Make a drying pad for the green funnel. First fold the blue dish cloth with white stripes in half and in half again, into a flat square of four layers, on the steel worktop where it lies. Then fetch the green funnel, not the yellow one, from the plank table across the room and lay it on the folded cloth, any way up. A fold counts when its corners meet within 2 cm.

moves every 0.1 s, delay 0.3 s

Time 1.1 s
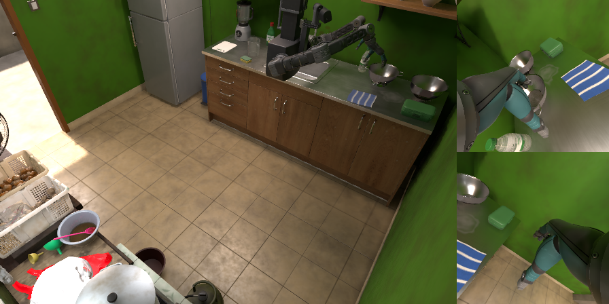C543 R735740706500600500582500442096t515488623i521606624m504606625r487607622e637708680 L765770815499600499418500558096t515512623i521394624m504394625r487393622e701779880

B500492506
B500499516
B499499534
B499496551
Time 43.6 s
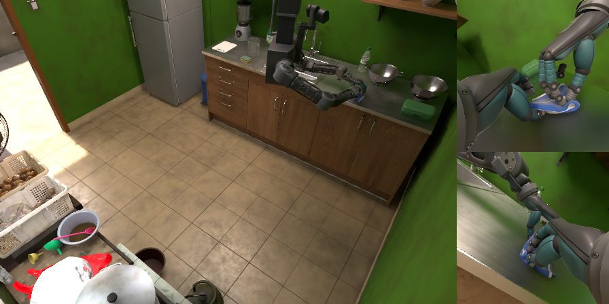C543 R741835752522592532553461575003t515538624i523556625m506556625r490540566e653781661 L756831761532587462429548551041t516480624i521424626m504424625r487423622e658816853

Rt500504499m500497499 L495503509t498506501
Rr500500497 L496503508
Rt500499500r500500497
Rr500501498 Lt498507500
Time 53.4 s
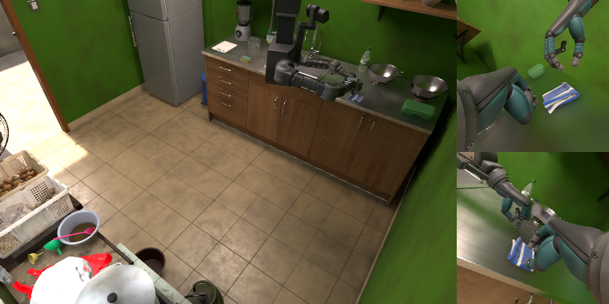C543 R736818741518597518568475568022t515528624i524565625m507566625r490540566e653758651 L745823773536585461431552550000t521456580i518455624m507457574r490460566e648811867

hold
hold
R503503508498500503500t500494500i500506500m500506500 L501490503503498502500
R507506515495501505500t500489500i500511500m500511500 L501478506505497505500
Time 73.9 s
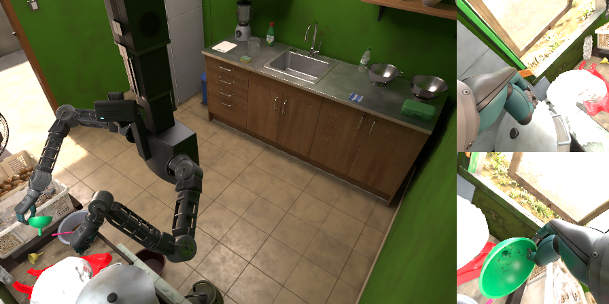C543 R248822469486597478448474419000t518541623i523556624m508551624r490543556e284745583 L359764400500600500581500559000t521456580i518455624m507457574r490460566e445777402

R513474506
R510480505500500500500
R508484504
R505489503
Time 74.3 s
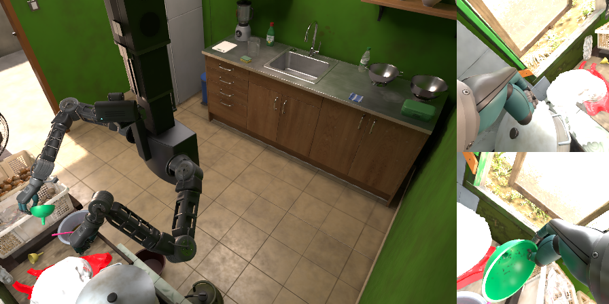C543 R256807473486597478448474419000t517541623i523556624m507551625r490543556e286740591 L359764400500600500581500559000t521456580i518455624m507457574r490460566e445777402

hold
R501499500
hold
hold
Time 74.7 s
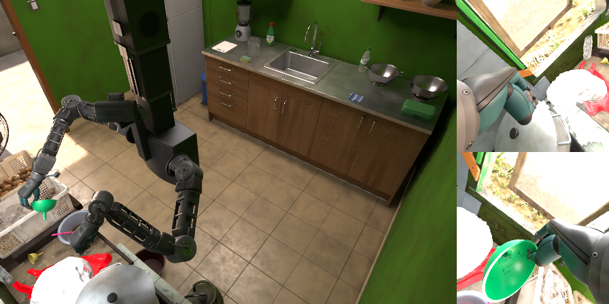C543 R260799475486597478448474419000t517541623i523556624m506551625r490543556e287739594 L359764400500600500581500559000t521456580i518455624m507457574r490460566e445777402

Rt495520491
B497500503
B492499508
B485498514
B479497520
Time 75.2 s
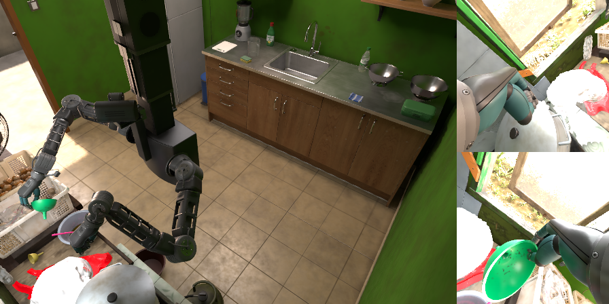C543 R260799475486597478448474419000t516541623i523556624m506551625r490543556e287739594 L359764400500600500581500559000t521456580i518455624m507457574r490460566e445777402

B472497526
B466497532
B460497538
B455497543
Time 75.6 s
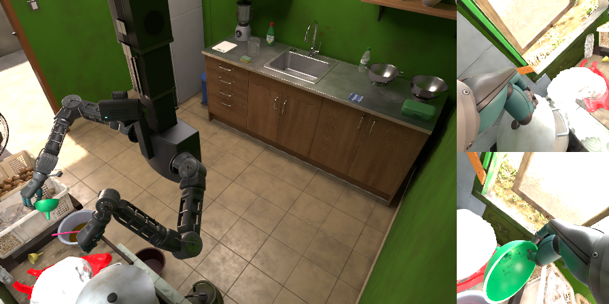C543 R265799474487597477451474417000t516541623i523555624m506551625r490543556e289739594 L367764403500600500579500561000t521456580i518455624m507457574r490460566e453777407

B449499547
B443501551
Rt495520491i498490495 B438503555
B434505558
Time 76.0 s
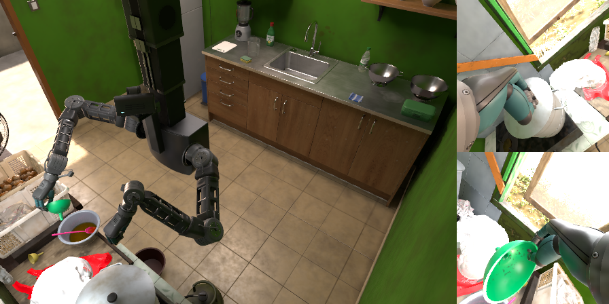C543 R279799471489597476458474413000t516541623i523555624m506551625r490543556e293739592 L387764409500600500573500568000t521456580i518455624m507457574r490460566e475777424

B431508560
B428511563
B426515565
B425519566
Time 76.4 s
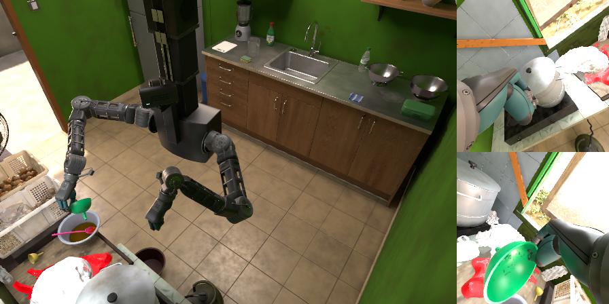C543 R311799469493597475473474407000t516541623i522555623m506551625r490543556e303739591 L427764425500600500561500579000t521456580i518455624m507457574r490460566e509777451

B425523567
B426526567
B429529566
B432532565
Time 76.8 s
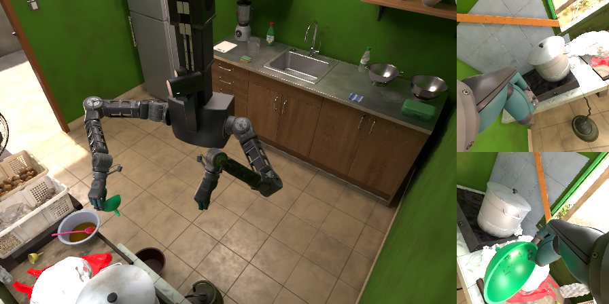C543 R349799470498597474490474404000t516541623i522555623m506551625r490543556e319739589 L471764449500600500546500589000t521456580i518455624m507457574r490460566e547777489

B435534563
Rt494520491 B439535561
B444536558
B450536555
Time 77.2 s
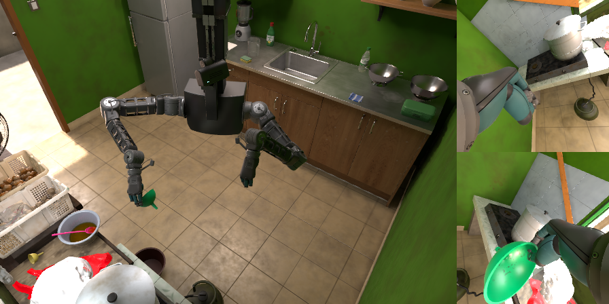C543 R393799476503597474508474404000t516541623i522555623m506551625r490543556e341739587 L517764478500600500528500596000t521456580i518455624m507457574r490460566e584777532

B456535551
B461533547
B466530542
B471527537
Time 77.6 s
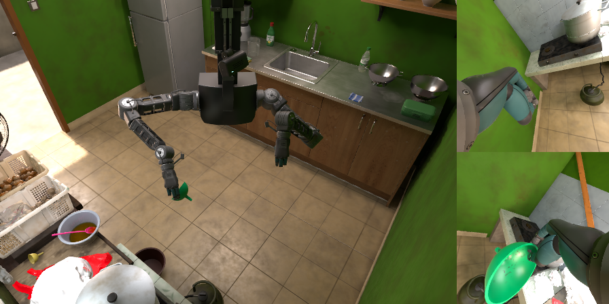C543 R434799485507597475524474406000t515541623i522555623m506551625r490543556e365739586 L556764507500600500512500599000t521456580i518455624m507457574r490460566e613777571

B476524532
B481520526
B486516520
B491511514
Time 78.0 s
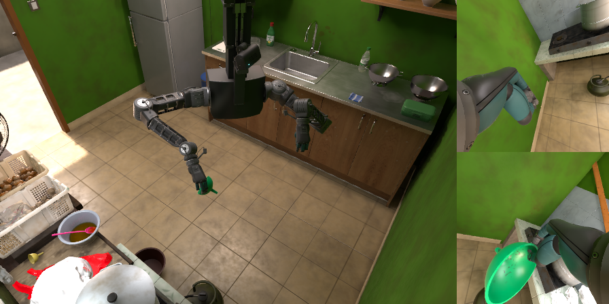C543 R462799493510597476534474410000t515541623i522555623m506551625r490543556e384739585 L581764528500600500501500600000t521456580i518455624m507457574r490460566e632777601

B495506508
B497503504
B497504505
B494508510
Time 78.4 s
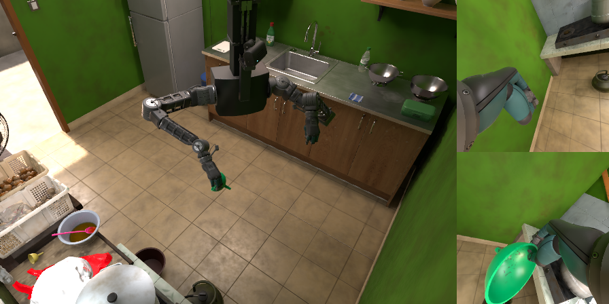C543 R481799498512597477541474413000t515541623i522555623m506551625r490543556e394739585 L596764542500600500494500600000t521456580i518455624m507457574r490460566e641777616

B489513517
B484519523
B481525529
B478530534
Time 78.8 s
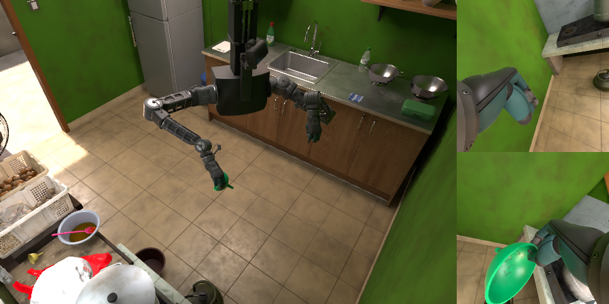C543 R484798499512597477543474413000t515541623i522555623m506551625r490543556e397739585 L599764545500600500492500600000t521456580i518455624m507457574r490460566e643777620

B475534539
B473540544
B471545549
B470551553
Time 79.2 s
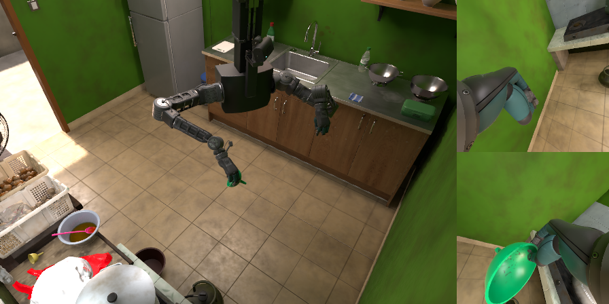C543 R504798506514597478549474417000t515541623i522555623m506551625r490543556e410739585 L615764561500600500484500599000t521456580i518455624m507457574r490460566e653777639

B469556557
B470561560
B471565562
B473569564
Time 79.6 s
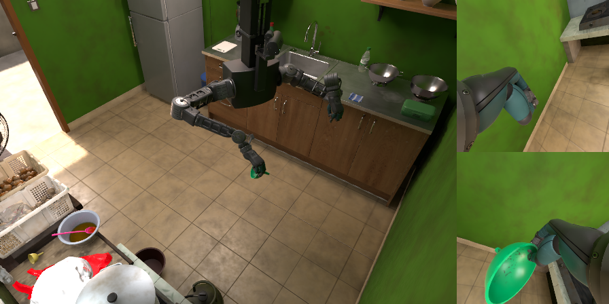C543 R539798522516597480560474424000t515541623i522555623m506551625r490543556e436739587 L642764591500600500471500596000t521456580i518455624m507457574r490460566e669777673

B474572566
B477575567
B481576567
B486576567
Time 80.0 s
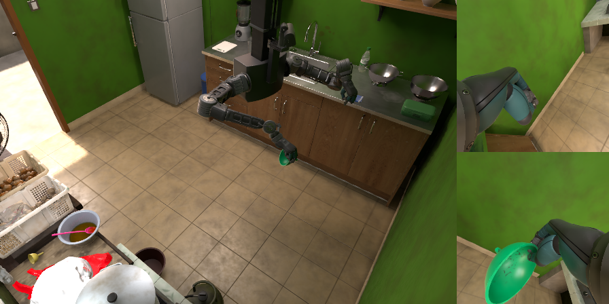C543 R579799544519597483570474434000t515541623i522555623m506551625r490543556e472739593 L671764627500600500457500590000t521456580i518455624m507457574r490460566e687777718

B489576566
B492574564
B496572562
B500568560
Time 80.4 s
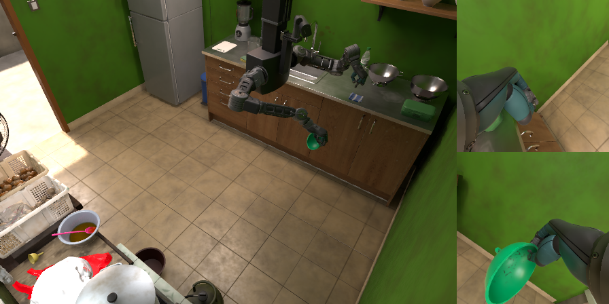C543 R629799577522597487582474448000t515541623i522555623m506551625r490543556e515739605 L703764676500600500441500581000t521456580i518455624m507457574r490460566e702777768

B502564557
Rt494519491m499488493 B504559553
B507554549
B508548545
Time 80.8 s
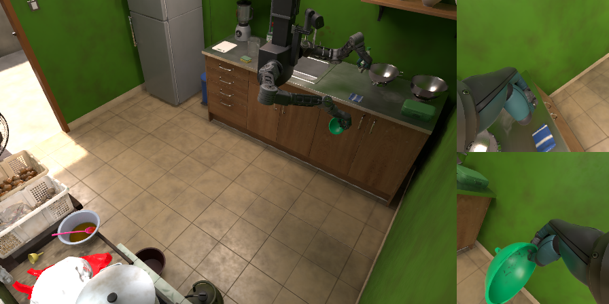C543 R679799617524597491590474466000t515541623i522555623m506551625r490543556e557739619 L732764730500600500426500567000t521456580i518455624m507457574r490460566e712777813

B508542540
B508535535
B508529529
B506523523
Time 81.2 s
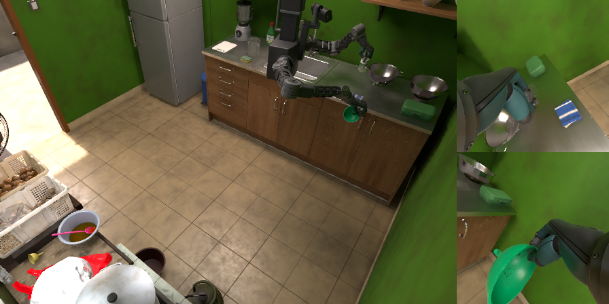C543 R709799645525597495594474477000t514540623i522553622m509551625r490543556e591739633 L746764763500600500418500557000t521456580i518455624m507457574r490460566e717777847

B505518517
Rt496520491i500492497 B504511511
B502505505
R500499498
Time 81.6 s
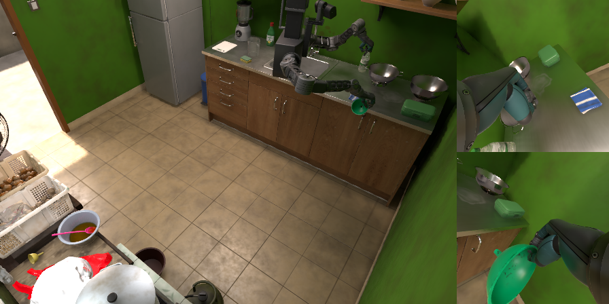C543 R731798668526597497596474487000t514540623i522554622m508551625r490543556e611739642 L756764789500600500413500549000t521456580i518455624m507457574r490460566e718777867

Ri498494497m496487493
hold
hold
hold
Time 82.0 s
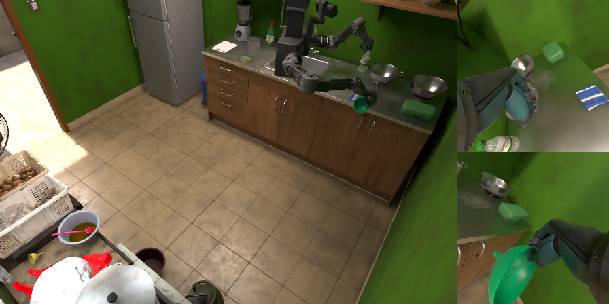C543 R735799673526597498596474489000t514540623i524553623m509552625r490543556e616739645 L758764795500600500412500547000t521456580i518455624m507457574r490460566e718777871

hold
Rt497520491m496487492
hold
hold
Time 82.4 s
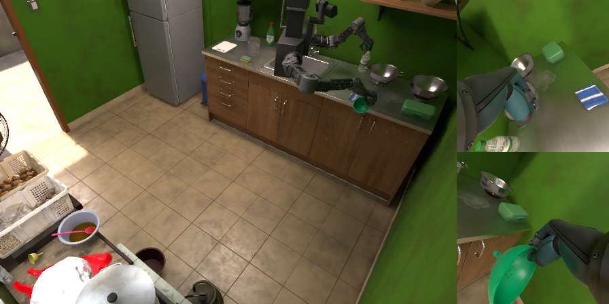C543 R734799673526597498596474489000t514540623i522553623m509552625r490543556e615739645 L758764795500600500412500547000t521456580i518455624m507457574r490460566e718777871

R502501509500503500500
R504501521500506500500
R506503535500510501500
R508503544500513501500e540491512
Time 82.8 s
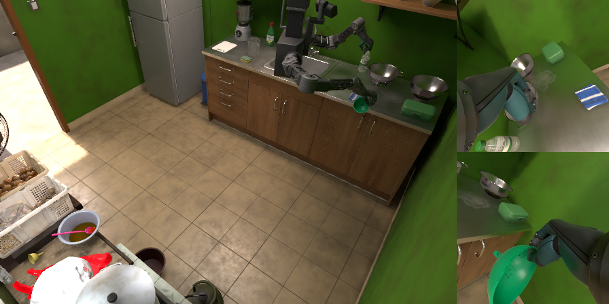C543 R734799673526597498596474489000t514540623i522553623m509552625r490543556e615739645 L758764795500600500412500547000t521456580i518455624m507457574r490460566e718777871

R509504551500515502500t498520491m496486492e550489518
R509503554499516502500e556488525
R509504555499516502500e559490532
R510504555499516501500e559492538
